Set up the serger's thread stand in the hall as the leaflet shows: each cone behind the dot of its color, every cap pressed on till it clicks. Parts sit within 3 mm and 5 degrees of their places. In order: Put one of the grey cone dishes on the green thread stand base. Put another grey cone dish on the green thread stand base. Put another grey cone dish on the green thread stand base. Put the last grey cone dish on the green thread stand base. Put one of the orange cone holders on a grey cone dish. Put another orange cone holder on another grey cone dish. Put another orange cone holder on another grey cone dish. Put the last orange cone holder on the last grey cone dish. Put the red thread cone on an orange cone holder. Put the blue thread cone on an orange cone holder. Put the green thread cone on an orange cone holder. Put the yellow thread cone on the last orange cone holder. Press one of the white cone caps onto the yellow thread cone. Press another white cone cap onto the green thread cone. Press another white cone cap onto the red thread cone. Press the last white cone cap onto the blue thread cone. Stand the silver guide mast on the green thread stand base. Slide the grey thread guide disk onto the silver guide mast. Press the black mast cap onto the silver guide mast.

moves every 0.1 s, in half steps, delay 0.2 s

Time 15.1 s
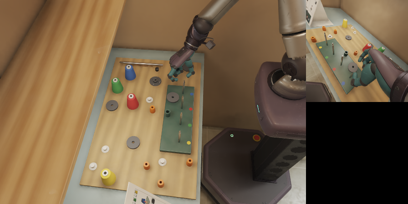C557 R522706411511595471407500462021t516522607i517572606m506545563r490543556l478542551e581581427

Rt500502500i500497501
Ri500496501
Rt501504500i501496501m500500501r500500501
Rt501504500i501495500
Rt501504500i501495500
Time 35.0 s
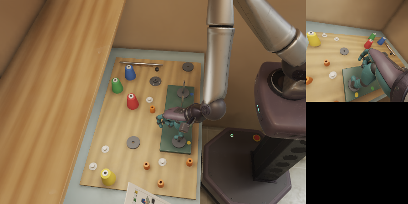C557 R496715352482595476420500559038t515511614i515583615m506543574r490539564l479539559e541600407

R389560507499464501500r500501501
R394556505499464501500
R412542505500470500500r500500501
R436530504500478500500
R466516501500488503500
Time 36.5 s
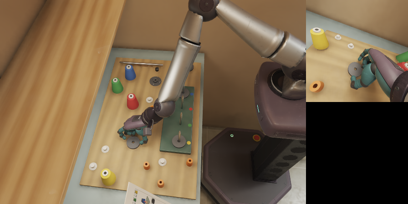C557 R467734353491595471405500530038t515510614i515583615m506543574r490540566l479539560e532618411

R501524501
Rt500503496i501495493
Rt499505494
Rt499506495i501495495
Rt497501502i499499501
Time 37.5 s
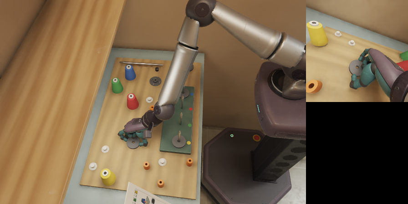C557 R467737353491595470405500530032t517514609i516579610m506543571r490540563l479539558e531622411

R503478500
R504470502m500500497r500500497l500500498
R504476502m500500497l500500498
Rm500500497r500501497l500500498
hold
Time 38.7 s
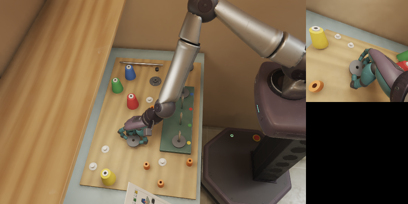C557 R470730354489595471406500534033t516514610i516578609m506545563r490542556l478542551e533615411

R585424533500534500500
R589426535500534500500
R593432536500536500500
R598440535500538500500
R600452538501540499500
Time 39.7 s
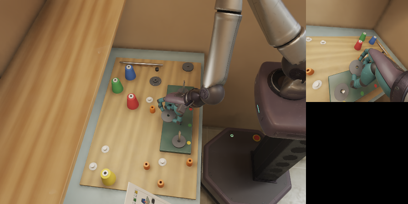C557 R507706369475595480436500577033t517514610i516578609m506545563r490543556l478542551e553589412

R531508510
hold
hold
hold
R504506502
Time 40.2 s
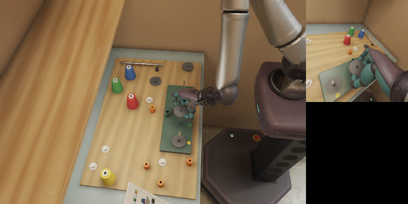C557 R516707372474595484446500584033t517514610i516578609m506545563r490543556l478542551e552589411

R504516502
R503524500
R503526500
R503526500
R503530500
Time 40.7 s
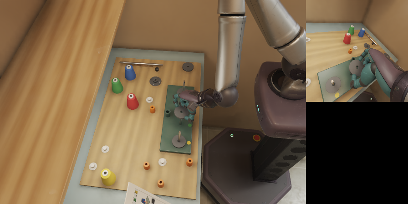C557 R516711372474595484446500584033t517514610i516578609m506545563r490543556l478542551e549592411

R501544501
R501562501e450568505
R501572501
R503574503
R503564503
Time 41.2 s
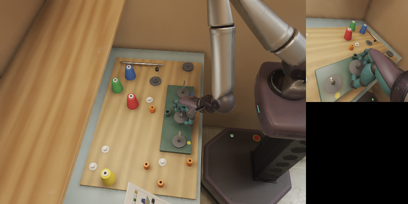C557 R516722372474595484446500584033t517514610i516578609m506545563r490543556l478542551e539604411

R503552503
R501532501t501507498
Rt499506499
Rt498505500
hold
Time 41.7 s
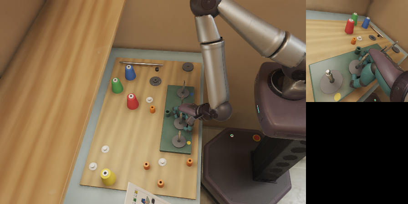C557 R516732372474595483446500584032t518515608i516578609m506545563r490543556l478542551e533614410

hold
R501502501
R503500500t498504500
Rt499501500i500499500
R503494500t500499501i500501502
R503472500500500500500t500497505i500503505
R503442503t500496506i500502505e534444510
R504410510500502500500t499497504i499503504m500499503r500499502l500499501e560408515
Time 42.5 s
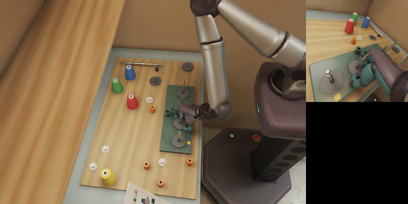C557 R516731372474595483446500584033t518514609i516579610m506545563r490543556l478542551e534612410

R506390521500506500500m500499507r500497503l501497503e587386518
R510390543500514500500t498500500m500498507r500499505l500499504e610380519
R514402566500520500500i500501500m500500506r500499503l500499503e622390521
R519426591500528500500m500500504r500500502l501499505e619410521
R521444608500532500500m500500503r500500502e611430520
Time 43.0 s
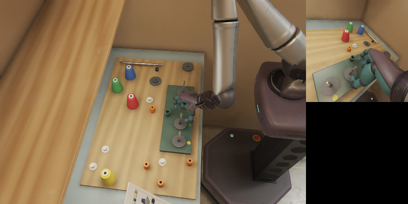C557 R517711377473595485451500587037t516510614i515582615m506543570r490541560l478540554e554589414

R523462617500536500500m500500502r500500502l501500504e598448518
R523474620500536500500r500500502l500500502e584460515
R525490621500538500500r500500502e563478518
R523506620500538500500r500500502e541496527
R522526618500538500500r500500502e515518543
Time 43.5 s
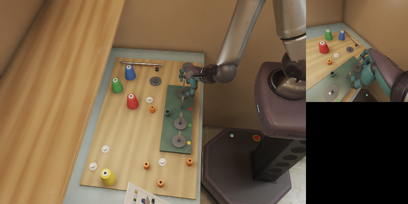C557 R522700405470595493478500598038t515510614i515583615m506544574r490541564l479539559e575577418

R522546613500534500500e496536555
R521562606500532500500r500499501e482554566
R520572601500532500500e474566570
R519576597503532500500e474572570
R519578594503530500500
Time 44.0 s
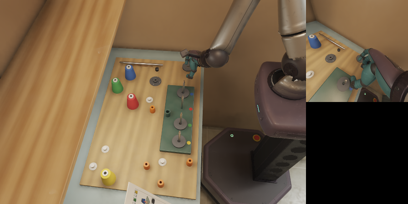C557 R526709428469595500502501600038t515510614i515583615m506544574r490540566l479539559e575585430

R519576591503528500500
R518570587500528500500
R515558570500522500500
R512542551500516500500
R507522529
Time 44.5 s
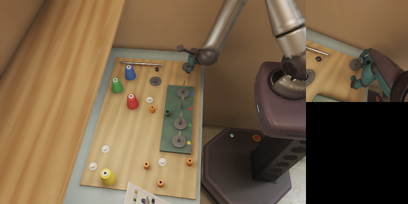C557 R530726449470595507525501597038t515510614i515583615m506544574r490540566l479539559e572600442

hold
R501500501501502501500
hold
hold
R500514497501500499500e493518510
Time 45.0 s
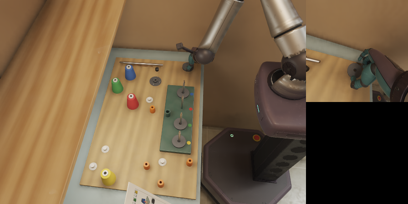C557 R531730455470595509530500595038t515510614i515583615m506544574r490540566l479539559e572603444

R500530494
R500540494
R500536497
R501524499
Rt500503496i501495493
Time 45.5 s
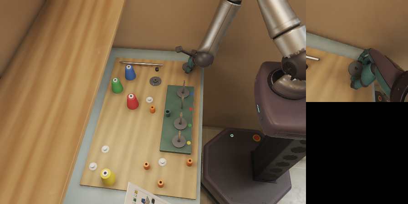C557 R530735454471595510530500595038t516511613i515583615m506544574r490540566l479539559e569609446

Rt500505494
Rt499505495i501494495
Rt497501502i499499501
Rt498502503i500497502m500500499r500501498l500501499
Rt498504503i500495501m500500497r500500497l501500497
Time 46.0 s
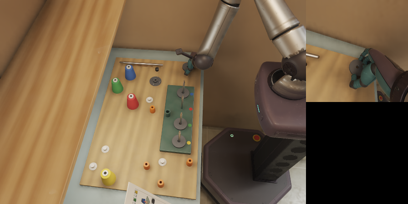C557 R530737454470595509530500595032t518514608i516580608m506544574r490540566l479539559e568610447

R501506499r500500497l501501497
R501498499t499506500i501494498m500500497r500500497
R501486499m500500497r500500497l501500498
R501476499m500500497r500500497l500500498
R501470499
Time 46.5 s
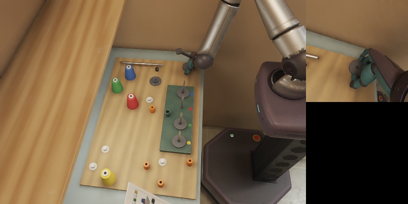C557 R530736454471595509530500595032t517514609i516578609m506544570r490540562l479540556e569609447

R501478499i501496499m500500497r500501497l500500498
hold
Rm500500497r500501498l500501498
hold
Ri500495499m500501498r499501498l500501499
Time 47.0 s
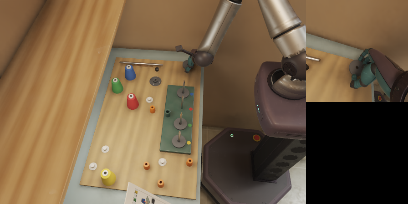C557 R530732454471595510530500595032t516514610i516579609m506544565r490541558l479540552e570605445

hold
hold
R499482484500494500500t501506499m500500499r500501499l500501499
R496462466500488500500i501494499e511468482
R493438442500482500500e514446468
R489424426500478500500r500501500e516434455
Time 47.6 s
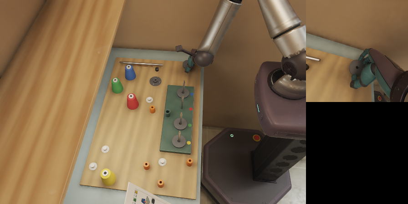C557 R530730452470595509527500596032t517514610i516579609m506545563r490542556l478542551e570603444

R487422415500474500500
R484426409500470500500
R486434405500468500500
R484438400500466500500e512446445
R483446396500466500500
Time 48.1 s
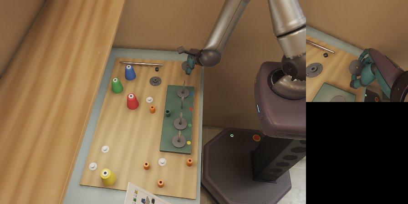C557 R527715435469595504510499600032t517514610i516578609m506545563r490543556l478542551e573588432

R482454394499466501500
R482462392499464501500
R482472389499464499500e486482461
R483490393499464499500
R483510402500468500500
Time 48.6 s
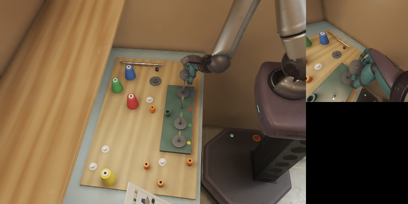C557 R522703408470595494480499598032t517514610i516578609m506545563r490543556l478542551e573580420

R486522423499474501500
R491524446499482501500
R497516473
R500506489500496500500
hold
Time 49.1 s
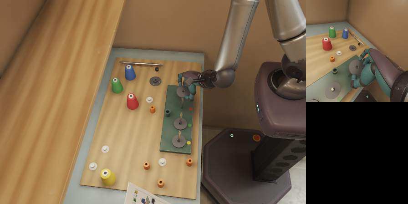C557 R519706392471595489463500593032t517514610i516578609m506545563r490543556l478542551e562585418

Rt499506499
hold
R501500501
R501508504
R500516506
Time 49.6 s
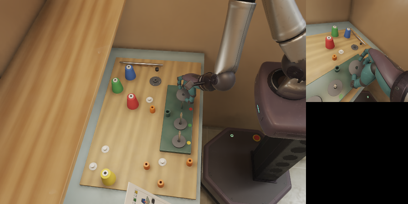C557 R519707392472595489462500592031t516515610i516577609m506545563r490543556l478542551e562585418

R500522506
R500524503
R501526501
R501530501e471538516
R503546503
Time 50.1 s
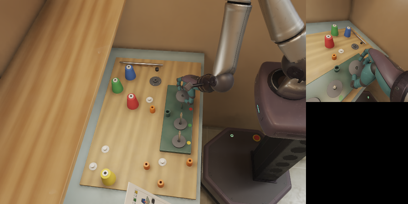C557 R518712392472595489462500592031t516514610i516576608m506545563r490543556l478542551e557590420

R503562503
R501574501
R501576501
R501568501
R503554503
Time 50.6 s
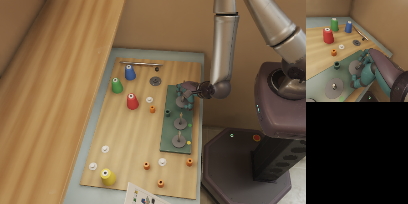C557 R518724392472595489462500592031t516514610i516576608m506545563r490543556l478542551e546605423

R503532503e483540508
hold
R501508501t500505500i500499500m500500501r500500501l501500501
hold
Rm500500502r500499502l501499502
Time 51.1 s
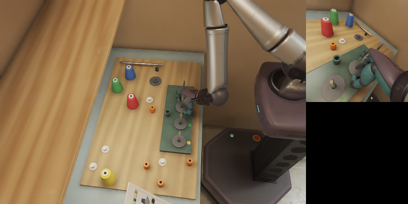C557 R519732392471595488462500592032t517514608i516577608m506545563r490543556l478542551e542612424

hold
R500504503
R500502503t499503501m500500501
R500500503t500501500i500499500m500499500
R500494503t500499501i500501502m500500499
R501472501t499498503i499503505m500500499
R501446501t500497505i500503505
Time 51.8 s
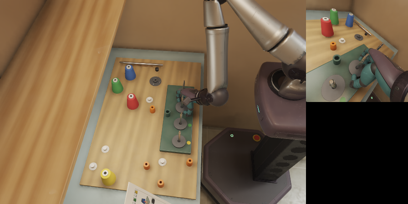C557 R519732392472595488462500592032t518514608i516578609m506544565r490542558l479541553e542612424

R503416500t500498504i500503504m500500501
R501402499t499499503i500502502m500499505r500498503l500499502e573396487
R501412499m500500506r500498504
R501434499t498500500m500500506r500498504l501498503
R503464500m500500505r500499503l501498503
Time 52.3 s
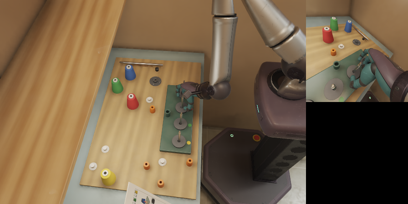C557 R518717393471595489462500593037t517511614i516582615m506544568r490541560l479540554e554594421

R503484500i499501500r500500502
Rm500500502r500500502l500500502
Rr500500502
hold
Rr500501501
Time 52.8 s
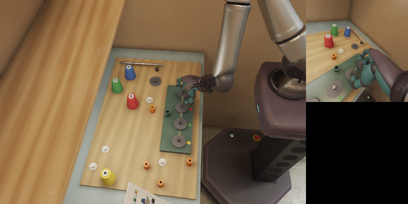C557 R518710393472595489462500593038t515511614i515583615m506544574r490540565l479538558e558589420

Rt500498503i501503503m500500504l500500501
Rt503491508i503510508m499502521
Rt499484510i504517509m499522542
Rt499483506i507516505m500555544l500501500
Rt501487501i506507501m501552526
Rt500494499i504504499m501534507
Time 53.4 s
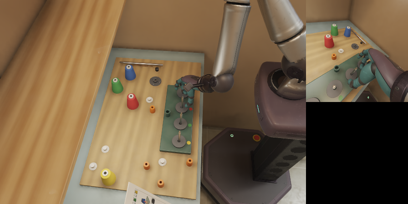C557 R518710393472595489462500593085t515492624i521604625m505581624r490540566l479539559e558589420

Rt499497499m501516499
Ri501502500
hold
R501498499t500508501i500493501m500495500
R502490479500492497500t500517501i500485501m500487500
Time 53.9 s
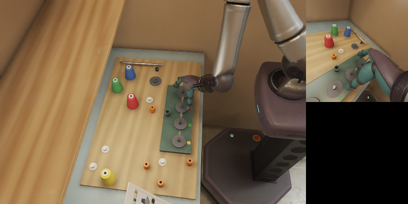C557 R518710393472595489462500593096t515488623i524606624m507606625r490540566l479539559e558589420

R503480456503484494500t500515501i500486500m500487500
R506470427505476490500t500513500i500488500m500488500
R507462407506470489500t500514500i500487500m500488500e501472450
R507458393508466488500t500514500i500487500m500488500e501472448
R507460390509464486500t500512500i500488500m500488500e497478446
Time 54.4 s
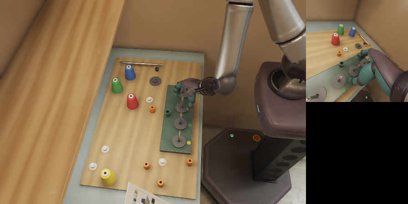C557 R519705379479597488448500585056t515512624i524582625m506585625r490540566l479539559e559585413

R509472386509462486500t500509500i500495500m500488500e481492447
R509486386509462486500t500502500i500495500m500495500
R509508386510462488500t500502500i500496500m500495500
R509526389512464489500i500498500m500499500
R507548396510466491500i500498500m500498500
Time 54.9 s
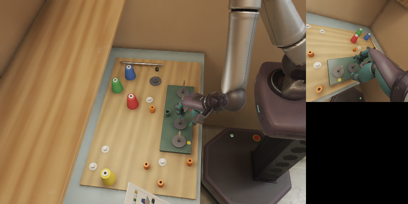C557 R521702353492599492426500567034t515522624i524571625m506572625r490540566l479539559e553584401

R508564406510468491500t500503500m500499500
R508578420509474495500t500501500i500499500e421582423
R507582437507478496500e431586428
R506572454506484497500
R505554471503490497500
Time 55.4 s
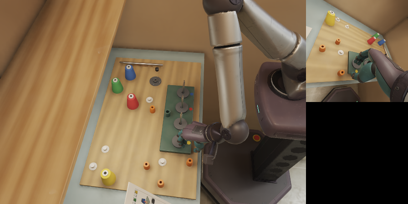C557 R522718334500600499413500549031t515524624i524570625m506570625r490540566l479539559e535600383

R505532485
R503512494500498500500
hold
R501498501
hold
